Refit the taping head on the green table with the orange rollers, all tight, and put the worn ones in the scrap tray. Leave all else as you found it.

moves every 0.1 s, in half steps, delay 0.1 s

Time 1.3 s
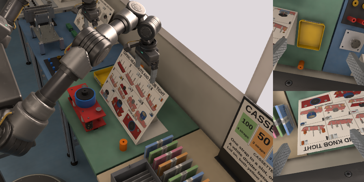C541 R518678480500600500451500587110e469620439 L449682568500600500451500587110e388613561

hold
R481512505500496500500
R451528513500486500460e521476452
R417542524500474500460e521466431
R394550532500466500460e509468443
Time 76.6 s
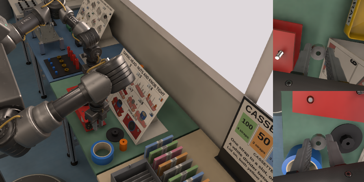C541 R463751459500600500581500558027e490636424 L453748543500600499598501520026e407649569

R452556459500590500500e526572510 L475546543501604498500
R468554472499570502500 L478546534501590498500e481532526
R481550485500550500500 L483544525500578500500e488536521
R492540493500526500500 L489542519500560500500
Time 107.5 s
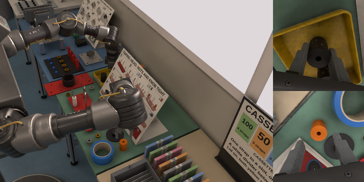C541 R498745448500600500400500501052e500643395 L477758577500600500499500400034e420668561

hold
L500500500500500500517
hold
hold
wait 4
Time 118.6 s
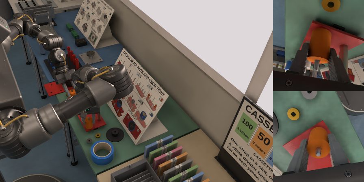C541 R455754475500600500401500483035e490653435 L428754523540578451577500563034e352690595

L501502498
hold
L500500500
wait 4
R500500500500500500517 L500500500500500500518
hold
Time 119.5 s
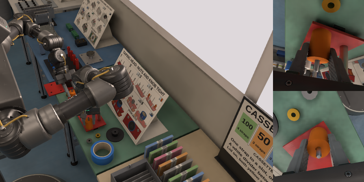C541 R455754475500600500401500484035e490653435 L428754523540578451577500563034e352690595

hold
hold
hold
hold
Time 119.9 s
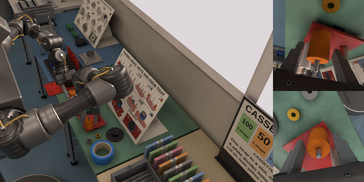C541 R455754475500600500401500484052e490653435 L428754523540578451577500563052e352690595

R500486500 L495490504
R500460500 L486472517
R505438496500498500487 L478458527502500501500
R511432485500492500500 L474458529506500506500
R528454472500486500500 L477474524514500512487
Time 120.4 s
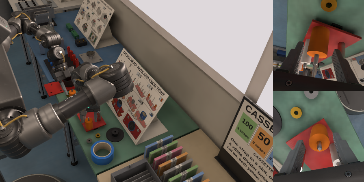C541 R455746474500600500402500483052e489646431 L425748527540578452577500563052e347685595

R549500454499480502500 L482498520527502522500
R557542449499480502500e534526448 L486516517536502530500
R548562456500482500500 L487524518542500536500
R529554473500488500500e516526484 L486524520544500537500e637442477
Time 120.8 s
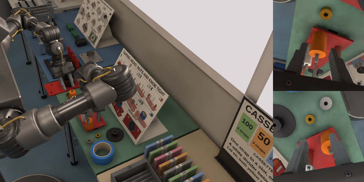C541 R464747466500600500404500471039e495648422 L421748531527590466578500563039e361679595

R511530488e511526493 L484522521545500535500e644426462
Re504512498 L484518521541500533500e635420453
L487516515533500526500e611436451
R500500500 L491512511524500518500e578454460
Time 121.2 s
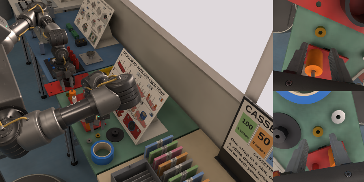C541 R466753464500600500406500467039e496651421 L418752534506600492577500563039e385666587

L496506507513500510500
hold
hold
hold
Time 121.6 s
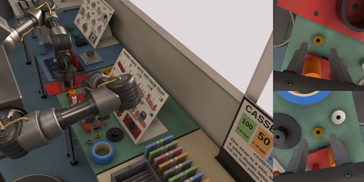C541 R466753464500600500406500467039e496651421 L418753535500600500577500563039e390663584

R503518499 L499518497e506504497
R504536500 L497536498e508508498
R503544499 L498542499e512516495
R500536500 L500536500e507522500
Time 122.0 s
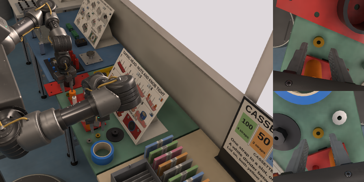C541 R467757464500600500406500467039e497656422 L417757535500600500577500563039e391665584

R499526502 L500526500e504520500
R498522499 L498522499e501520503
R500518500 L500520500e501516503
R500518500500500500461 L500520500500500500461e502516501
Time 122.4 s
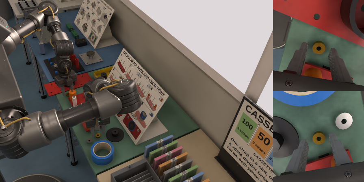C541 R467762464500600500406500467039e497660423 L417763535500600500577500563039e392669584

R500510500 L500512500e503508499
hold
hold
R500500500
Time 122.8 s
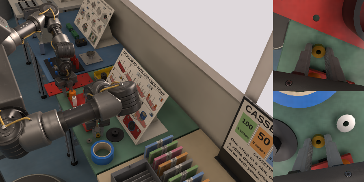C541 R467764464500600500406500467023e497661423 L417765535500600500577500563023e393670584

hold
hold
hold
R497470501500492500500 L501472498500502500500
R495440501500482500500 L502440497500506500500
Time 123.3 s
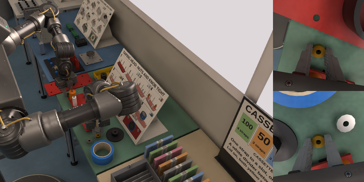C541 R467764464500600500406500467023e497660423 L417765535500600500577500563023e392669584

R488406509501462498500 L509406489500512500500e496418491
R477394517500448500500 L514396480500518500500e501390478
R467408529500444500500 L524408470500520500500e516396463
R458438538500450500500 L531434462499518502500e529430461
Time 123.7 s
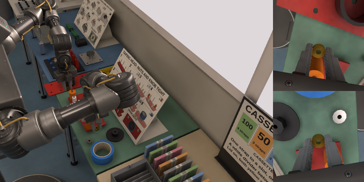C541 R464747467500600501417500444023e493645423 L419748533500600500583500556023e393651580

R455472543500460500500 L538466457499512502500e542468462
R458490541500470500500 L537488459500508500500
R473500526 L523500472500506500500
R487500511500494500500 L510500487
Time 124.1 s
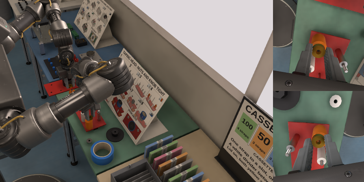C541 R456741474500600500434500425023e487641432 L426741525500600500587500549023e401646573

hold
hold
hold
R500502500 L500504500
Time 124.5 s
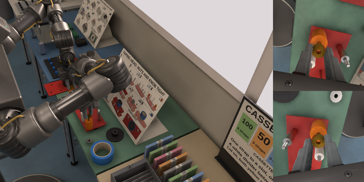C541 R455741475500600500435500424023e487642432 L426741525500600500587500549023e401647573

R500506500 L500508500
R499508502 L499510502
R499510502 L499512502
R499512502 L499512502
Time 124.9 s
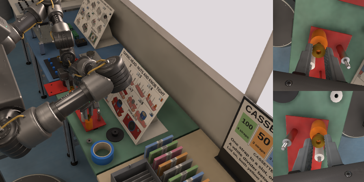C541 R455742475500600500435500424023e487643433 L426743525500600500587500549023e401648574

R498514499 L500512500
R498514499 L500512500
R500512500 L500514500
R500512500 L500512500
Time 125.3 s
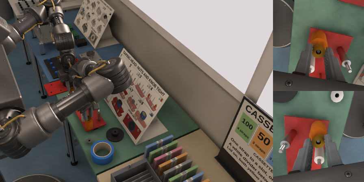C541 R454745475500600500435500424023e488645433 L426745525500600500587500549023e402650574

R500512500 L500512500
R500512500 L500512500
R500508500
hold
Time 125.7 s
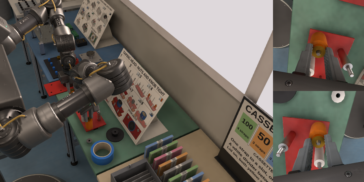C541 R455747475500600500435500424023e488647434 L426748525500600500587500549023e402652574

hold
R500502500500500500516 L500500500500500500516
hold
hold
hold
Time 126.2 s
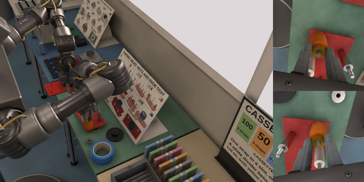C541 R455747475500600500435500424039e488647434 L426748525500600500587500549039e402652574

hold
hold
R500484493 L498488503
R502458485e497460477 L495466513
R505444459e504446454 L485458542500498500540
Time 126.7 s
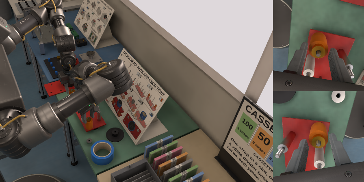C541 R455744474500600500435500424039e488644432 L426746526500600500587500549039e401650575

R509452420 L471470583500498500540
R510470402 L458494617500500500540
R511486412 L453510634500500500540e370520566
R508494442 L457518623500500500530e382522552
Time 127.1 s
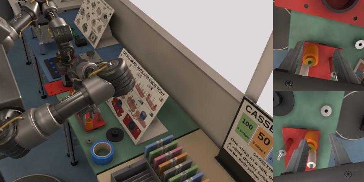C541 R456738460500600501435501424039e492637418 L421742542500600499587500549069e381650586

L463518601
R501500491 L477512565
L489506531
L498502508
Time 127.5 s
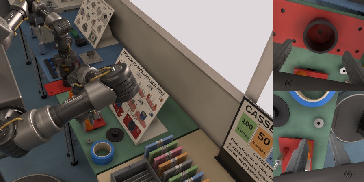C541 R457737455500600500435500424039e493637415 L414745560500600499587500549091e367654591

hold
hold
L500516500
L500530500
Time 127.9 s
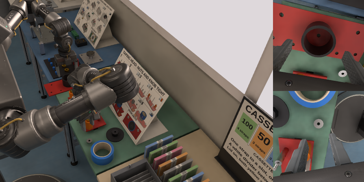C541 R457737455500600500435500424039e493637415 L414746559500600500587500549091e368654591

L500536500500498500500
L500530500
L500524500
L500522500
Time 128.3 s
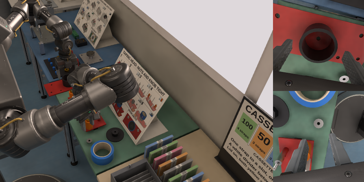C541 R457737455500600500435500424039e493637415 L414752560500600500587501550091e369658591

L500524500
L500530500
L500534500
L500534500501500498460
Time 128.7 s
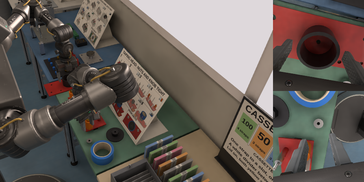C541 R457737455500600500435500424039e493637415 L414757560500600500587500550091e370662592

L500524500501500498460
L500510500500500500460
hold
L501498498500500500460
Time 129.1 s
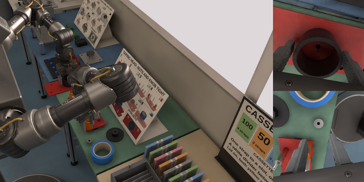C541 R457737455500600500435500424039e493637415 L414761560500600500587500550072e371664592

L501498498500500500490
L501498498500500500490
L500498500500500500490e504492498
hold
hold
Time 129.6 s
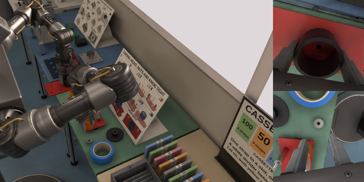C541 R457737455500600500435500424039e493637415 L414761560500600500587500550073e371663592

hold
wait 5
L499498497
hold
hold
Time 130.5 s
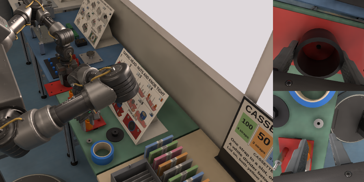C541 R457737455500600500435500424039e493637416 L414761560500600500587500550073e371663592

hold
L502464497
L506430490
L513402477
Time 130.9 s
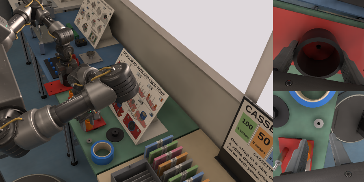C541 R457737455500600500435500424039e493637416 L415755559500600499587500550073e371660591

L517394466
L524392458501502498500e518424473
L527396453500508500500e524408463
L530404448500528500500e529404454
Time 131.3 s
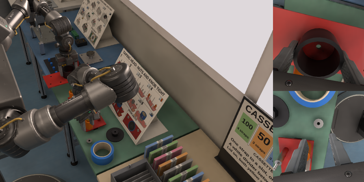C541 R457737455500600500435500424039e493637415 L419734551500600500588500547073e373646587

L535408444500552500500e532414452
L539420437500566500500e541432452
L541434433500570500500e548448452
L542454432500572500500e553460452
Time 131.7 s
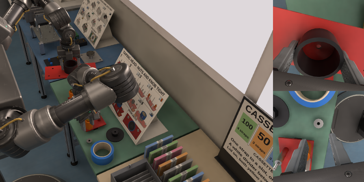C541 R457737455500600500435500424039e493637415 L426721540499600500599500512073e381632578

L543470430501572498500e557470452
L543484428501570498500e562478452
L544494426498570499500e566486450
L544502426500570500500e568492447
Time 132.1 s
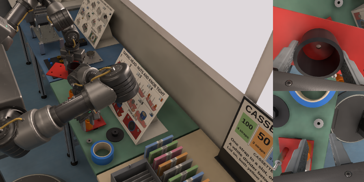C541 R457737455500600500435500424039e493637416 L434717527500600500594500465073e393627568

L545506425500572500500e568494442
L547508421500572500500e569496436
L548508419498568499500e566500434
L545508425498558499500e559502437
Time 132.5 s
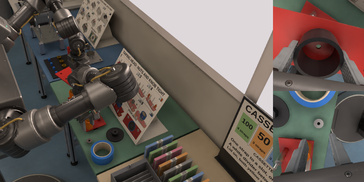C541 R457737455500600500435500424039e493637415 L443719512500600500567500425073e406627556

L537508436501546498500e548502444
L522506462500526500500e529502466
hold
hold
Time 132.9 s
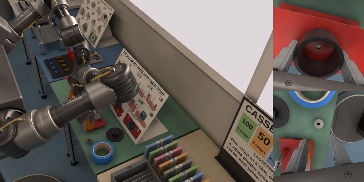C541 R457737455500600500435500424039e493637415 L448721503500600500549500413073e413628549

hold
hold
hold
L499500497
